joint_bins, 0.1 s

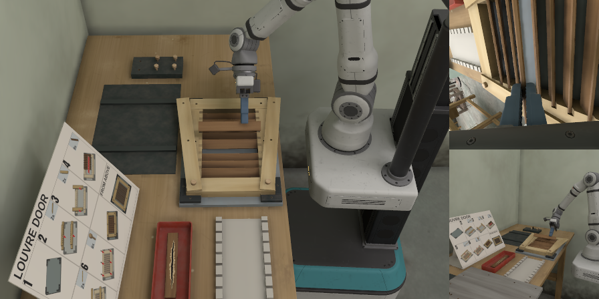R joints 15 6 137 48 65 -50, 373 68 81, -4 70 -71, 4 -71 -70, 5. Torso joints 380. Base. Camera 374 1135 1175, 3 -66 -75, -100 -5 0

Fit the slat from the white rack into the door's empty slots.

128 128 129 128 127 127 10 128 128 128 128
